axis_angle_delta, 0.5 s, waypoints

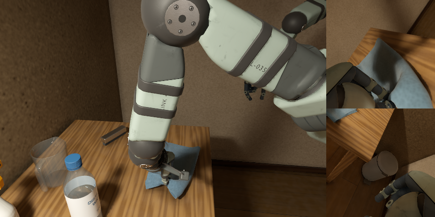R 379 -97 147, -24 -12 -97, 87 41 -26, 16, tips 12 19 104, 12 59 105, 5 37 63, -8 34 55. L 338 355 42, 2 -4 -100, -58 81 -4, 0, tips 11 -29 105, 15 -41 105, 5 -36 57, -9 -34 52. Camera -45 641 504, 72 -52 -45, -60 -80 -2

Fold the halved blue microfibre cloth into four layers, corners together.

right position: 0.0 -0.1 0.0; rotation: 0.99 0.05 -0.12 0.1; gripper: 1.6; thumb: 0.0 0.0 0.0; index: 0.0 0.0 0.0; middle: 0.0 0.0 0.0; ring: 0.0 0.0 0.0
left position: 1.9 -2.5 2.1; rotation: 0.83 0.55 -0.02 4.6; thumb: 0.3 -1.4 -0.5; index: 0.2 1.3 -0.6; middle: 0.0 -0.1 -0.4; ring: 0.0 -0.1 -0.4
